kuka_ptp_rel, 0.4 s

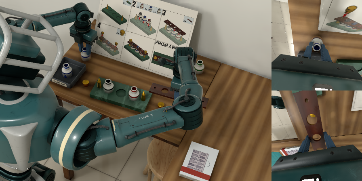R joints 98 45 -109 79 98 -78 -69, 539 -295 107, 0 0 -100, 98 20 0, 45. L joints 74 24 -76 59 74 -88 34, 590 184 49, 0 0 -100, 0 -100 0, 28. Torso joints 353. Base. Camera -505 -719 1412, 56 33 -76, 53 -85 2

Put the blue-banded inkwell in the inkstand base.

R: GRIP(39.6)
L: PTP_REL {A1 -0.02, A2 0.07, A3 0.01, A4 0.14, A5 -0.01, A6 -0.03, A7 0.07}
L: GRIP(19.1)
